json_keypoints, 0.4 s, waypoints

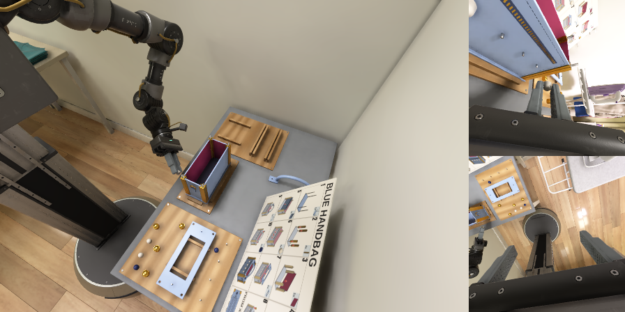R 336 -153 516, 0 0 -100, 0 -100 0, 110. L 310 284 92, 81 -49 -32, -7 -62 78, 14. Camera 676 56 735, -29 50 -82, 85 53 2
{"right": {"points": [336.1, -153.3, 636.4, 336.1, -88.3, 516.4, 336.0, -218.3, 516.4]}, "left": {"points": [212.3, 343.0, 129.9, 308.4, 273.5, 105.2, 310.8, 294.5, 78.7]}}

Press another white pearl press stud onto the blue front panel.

{"right": {"points": [336.2, -153.7, 636.1, 336.3, -88.8, 516.1, 336.1, -218.8, 516.1]}, "left": {"points": [199.2, 342.0, 109.9, 313.0, 306.3, 93.5, 311.9, 316.2, 76.2]}}
